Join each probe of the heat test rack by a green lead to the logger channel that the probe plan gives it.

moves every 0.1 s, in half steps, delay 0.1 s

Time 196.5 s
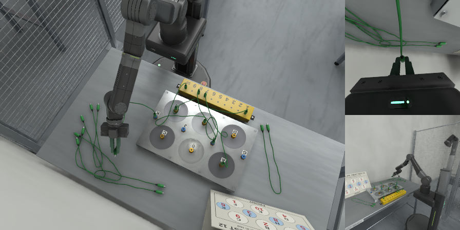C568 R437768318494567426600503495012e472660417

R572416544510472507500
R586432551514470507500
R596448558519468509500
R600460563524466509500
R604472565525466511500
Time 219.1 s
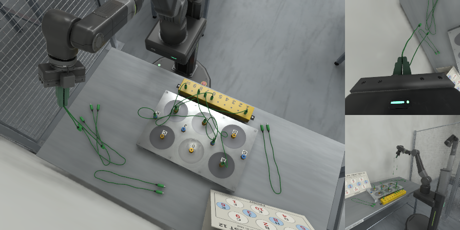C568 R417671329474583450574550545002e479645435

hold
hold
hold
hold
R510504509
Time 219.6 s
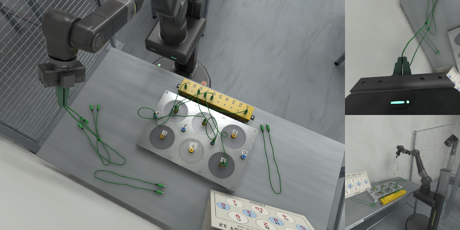C568 R417671329474583450574550545002e479645435

R520510515501496502500
R533516525501486506500
R541524534504478509500
R546528539508472514500
R545532537509466520500
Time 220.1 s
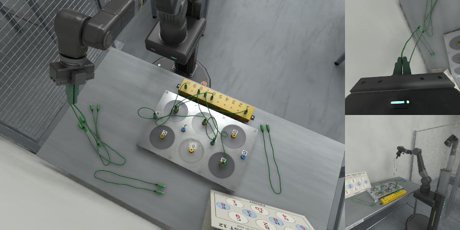C568 R424676335476583449565553555002e485638446

R543534538510464522500
R538532542511464519500
R535534544511462519500
R530536543510462522500
R524536544510464522500
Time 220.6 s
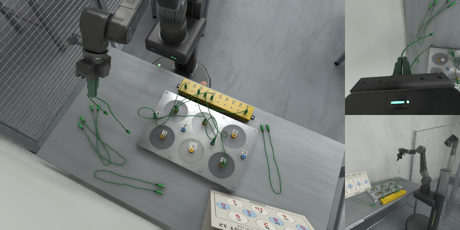C568 R434685344477583449533556576002e490634457

R517538547510466522500
R505538550511466524500
R494536551511466524500
R486534552512466523500
R482532554513468525500
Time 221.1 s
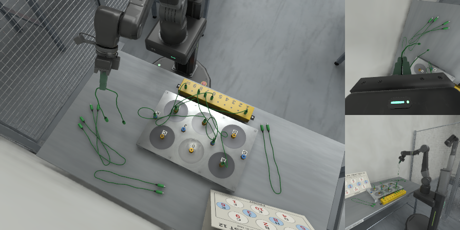C568 R437697358476582449489550586002e493630469

R479532562513470525500
R474532573512474523500
R469536584510486517500
R466540592508498512500
R467542593507502510500
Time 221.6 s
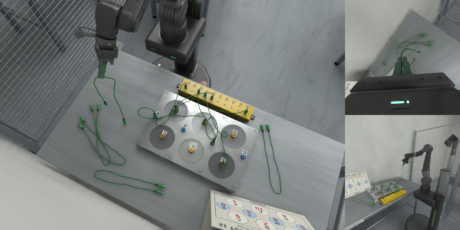C568 R431706375471582451462537585002e495629478

R468544591506504508500
R467548589508504507500
R467552587509504509500
R470558586510504507500
R471562583512504503500
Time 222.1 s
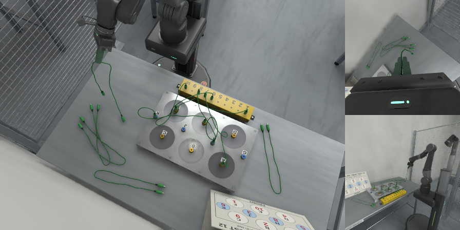C568 R421721403462583458461527588002e499629487

R472566580516504502500
R474570579517504499500
R476574574519504494500
R479578571521504488500
R482584567522502486500
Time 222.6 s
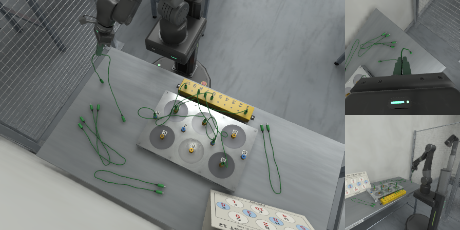C568 R414738423463588470464516592002e494629482

R484588562522502481500
R488590556521502478500
R491592552520500476500
R494596544517500475500
R495598537515500476500
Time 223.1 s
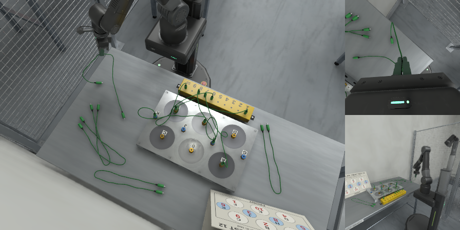C568 R410765441483598490467503594002e469635465

R496600530513500479500
R500598524510500483500
R500582515506500489500
R501564508504500494500
R502546504
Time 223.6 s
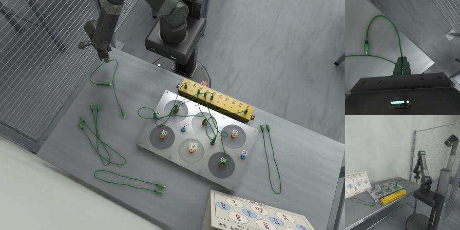C568 R409790447499600499467501594002e449647454

R503534501
R503520501
R503512501
hold
hold
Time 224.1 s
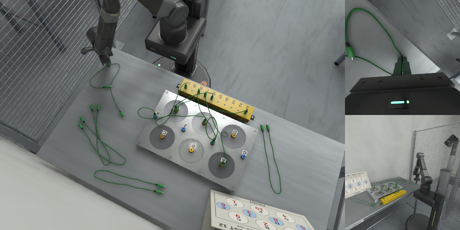C568 R409799447500600500467500594002e442653450

hold
hold
hold
R504498498
hold
hold
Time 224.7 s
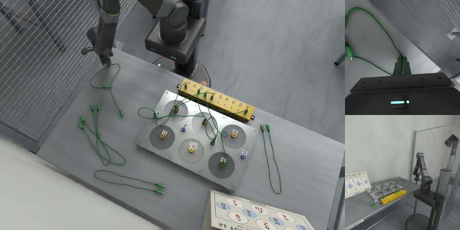C568 R410799447500600500467500594002e442653449

hold
R503500501500500500523
hold
hold
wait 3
R500482500497500503500
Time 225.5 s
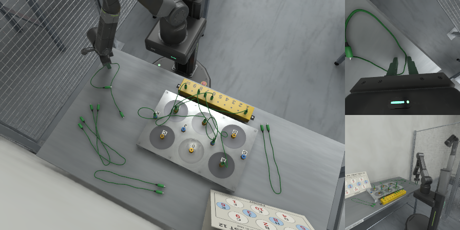C568 R410799447500600500467500594025e442653449

R500456500495500509500
R500426496490500513500
R501400487486502517500
R508406468482510513500
R517438440480522500500
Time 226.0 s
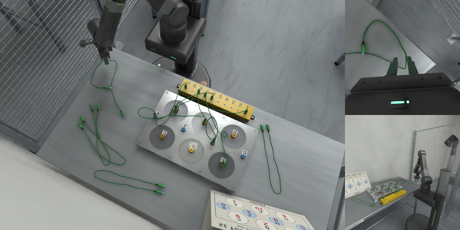C568 R409781445489599491469505595025e460640460

R521470425481532487500
R523488428480536480500
R522496436481536478500
R521498440482536475500
R521498440483536472500
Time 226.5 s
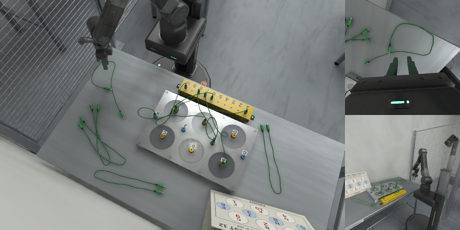C568 R414774428496597477497523597025e463639459

R521498440482536471500
R521498440482534471500
R521498440484532470500
R522498442483532468500
R520500443485532467500
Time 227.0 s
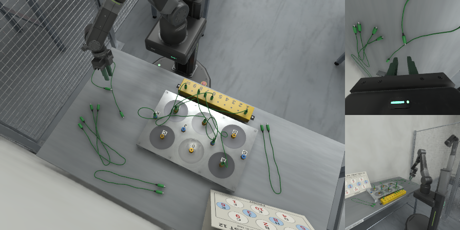C568 R420774411512592461536532587025e460642455

R520500443485530465500
R520500443485530465500
R519498444486530464500
R519500445487528462500
R520506443487524462500
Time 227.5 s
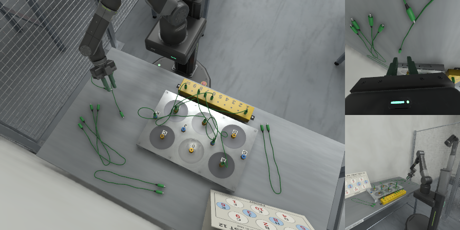C568 R425774395525579444569526568025e453646450

R522514437489524461500
R519530445493518464500
R512548468498510475500
R507550486502504486500
R505538498503502492500
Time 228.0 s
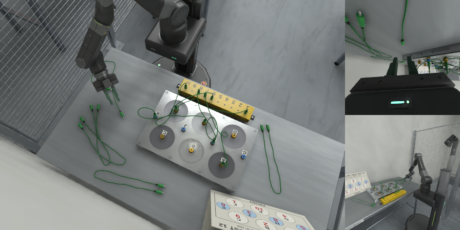C568 R429780380537565433585505552025e443657441

R504524500
R503514501501500497500
R501506502
hold
hold
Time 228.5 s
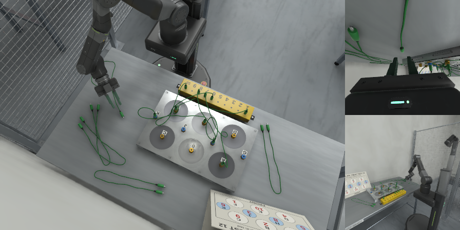C568 R430787380540564434586500551025e439662437

R503500501
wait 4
R507504492
R516512482501502502500
R522526471501504502500
R522536466
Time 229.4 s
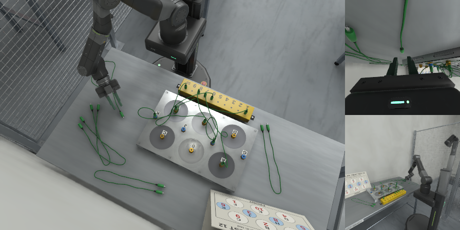C568 R431789378539564434586500551025e439663436

R515532476
R509520490
R504512498
R502508499
R500504500
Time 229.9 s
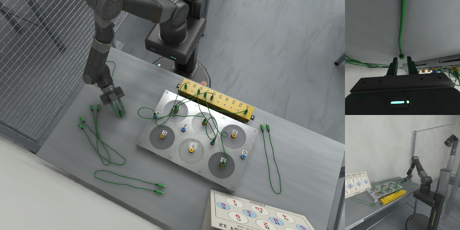C568 R434796372538565434587500550025e438669430

R501502502500502500475
hold
hold
hold
hold
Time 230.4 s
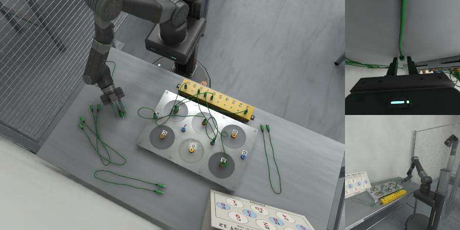C568 R434797372537564433587500549013e438670429

hold
R503498501
R501492502
R500486504
R499472507
R496460511
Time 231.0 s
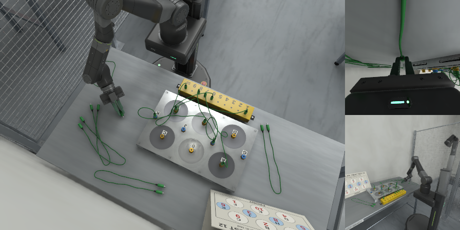C568 R434795373538565433587500549012e438668430

R497460512
R498466510
R498480505
hold
hold
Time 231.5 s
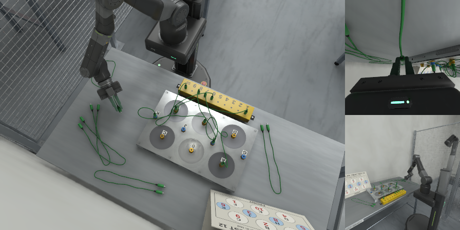C568 R433787375537565433587500549012e442662435

hold
R508470499497498503500
R517440494495494504500
R541418488501486502500
R562410481507478497500
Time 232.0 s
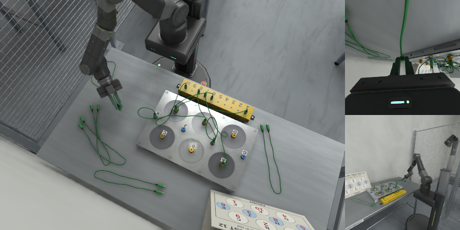C568 R435778374539564434585502552012e446658437

R574418480518474492500
R577432481529472491500
R577446481535472495500
R578456483537472499500
R578464483539476504500
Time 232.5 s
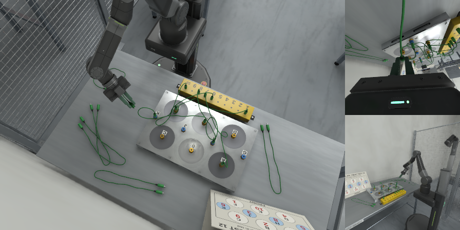C568 R455759368556574463569483570012e465647438

R575472482540480511500
R571480483540482515500
R569486482539484520500
R567490483539488524500
R564494482536490528500
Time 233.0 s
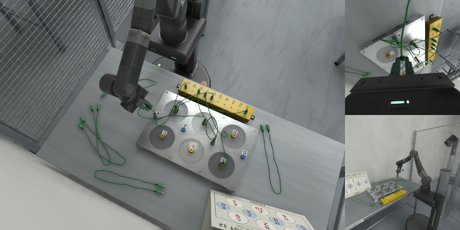C568 R475753362548588504561464571012e481647430

R562496481532492532500
R560500482531496534500
R556504484527498536500
R554508483524498540500
R552510483521500541500
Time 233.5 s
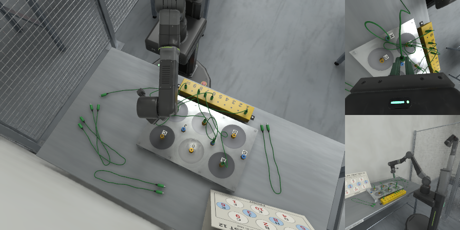C568 R493754356513592536571466562012e500656416

R549514482517502543500
R545518484513504544500
R545526484511504545500
R546542481510504546500
R545556482508502542500
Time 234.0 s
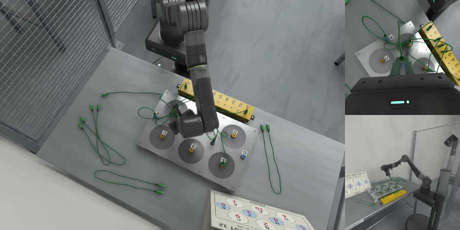C568 R505759351480586547582488556012e515666408

R535562489509500529500
R520558495507500515500
R506544499504500505500
R501528502503498501500
R502516504
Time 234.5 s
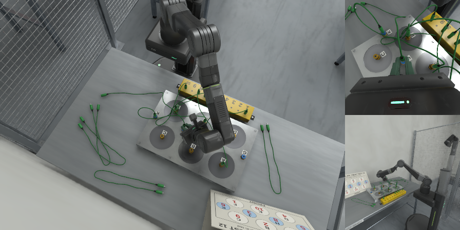C568 R512775348464577553583501556012e526684397

R501508502502500499500
R499504503
hold
hold
hold
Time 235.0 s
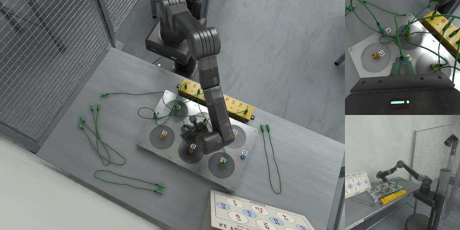C568 R512776348464576554583500556012e526685397

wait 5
R497498503
R495498504
hold
hold
hold
R497504503
R497510503498500501500
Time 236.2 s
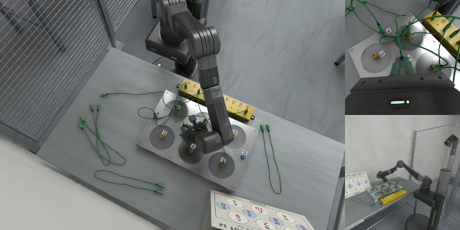C568 R512776348464576554583500556012e526685397

R497512503
R499508503
R499506503
R499508503
R499512503
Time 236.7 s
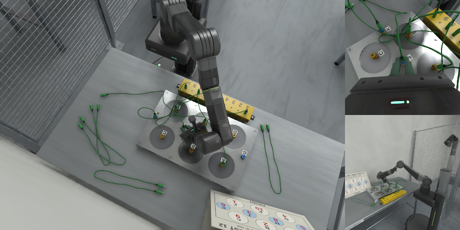C568 R512779349463576553583500556012e526686396

R497516503
R497518503
R497522503
R497522503
R497512503
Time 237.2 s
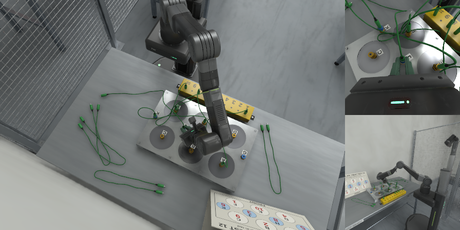C568 R512782349463576554583501556012e527688395

R497504503
R497498503
R497496503
hold
hold
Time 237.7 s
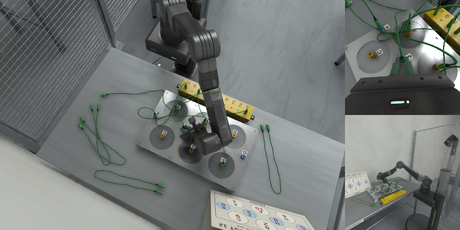C568 R512782349464576553583500556012e526687396

hold
hold
hold
R497498503501500502513
hold
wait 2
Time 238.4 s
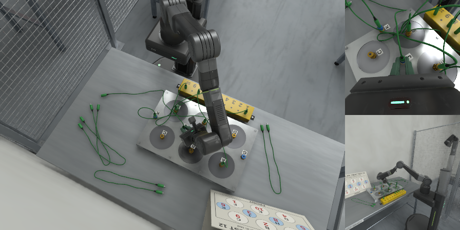C568 R512782349464576553583501556012e526687395

hold
hold
R507484492496500500500
R516460477489498496500
R517428470484490494500
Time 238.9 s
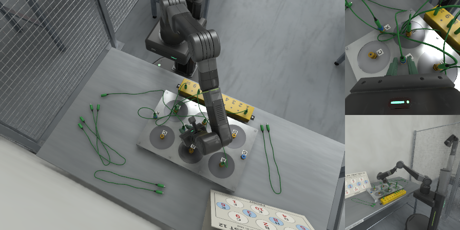C568 R512779347464578551583502556025e527685397

R512396473480476496500
R493392490487462501500
R461416515501450508500
R441448531513446514500
R439468534520446515500
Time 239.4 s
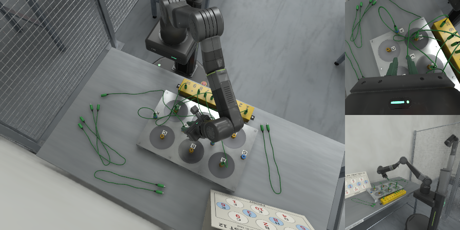C568 R509756345449580531560507580025e526667409

R442478532527446516500
R442484532530448517500
R444488532532450517500
R446488531533452516500
R448488530536452517500
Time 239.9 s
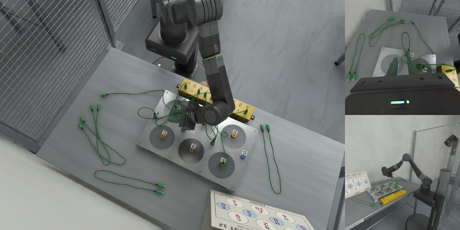C568 R495751352427566520518490598025e525661415

R448490530538454516500
R450492531540456515500
R452492530541458514500
R451492528543460514500
R449494529543460514500
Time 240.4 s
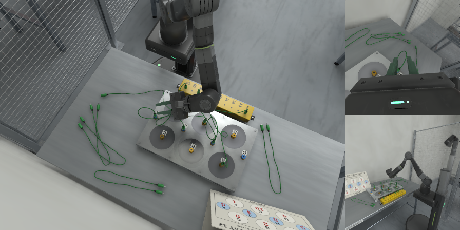C568 R480749361412548505477450583025e520655420

R450496531546462515500
R452496530546462515500
R452498530547464512500
R450498531549466511500
R450498531549466511500
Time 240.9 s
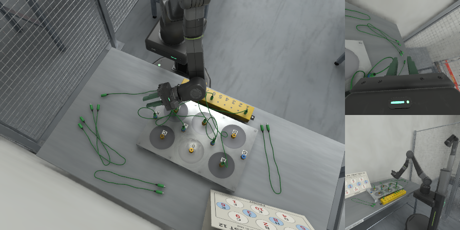C568 R467748368408538492463419546025e515651423

R450500531549466511500
R449502534551468510500
R447504534551468510500
R446504535551468510500
R446506537552470509500
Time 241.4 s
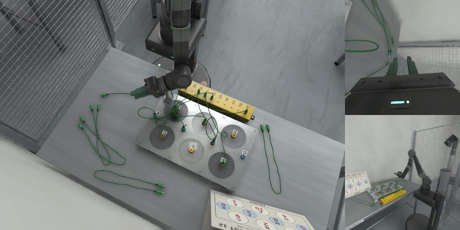C568 R453749376409536480466407490025e504647428

R445508538552472509500
R445510538552472509500
R443514539552472509500
R444516541553472507500
R445520540553470507500
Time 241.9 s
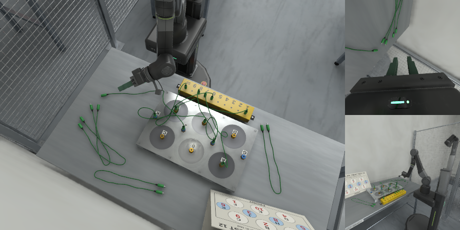C568 R438752386412540474484424437025e490644433

R445526540553470507500
R447534539553472505500
R450540535553470505500
R452558535554470502500
R456582533553472496500
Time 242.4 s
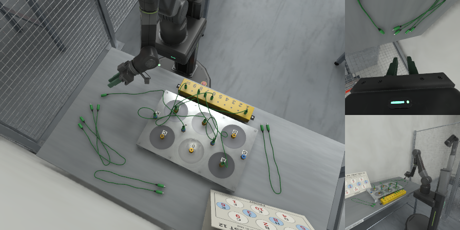C568 R423760397417549473511466407025e473644438

R466590526543478494500
R481584517529488491500
R495566509516494493500
R502544504508498494500
R503526503
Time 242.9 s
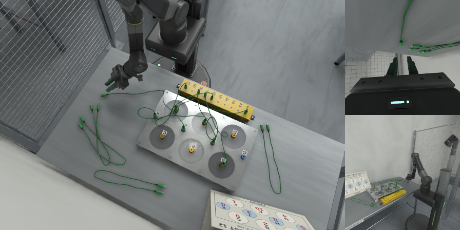C568 R415784403425563479527499404025e454657429

R503514503502500499500
R501506502
hold
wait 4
R503500501
hold
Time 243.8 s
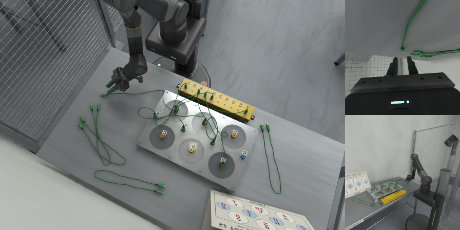C568 R415787403426564480527500404025e453659428

hold
R503498501
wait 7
R490506498500502500500
R478514495
R465528491499502498500
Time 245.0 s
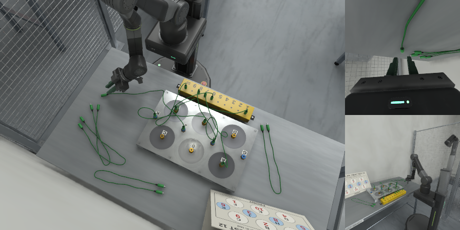C568 R414788402426564480526500403025e453660427

R461536491
R473532494500502500500
R490520498
R497512499
R500510500
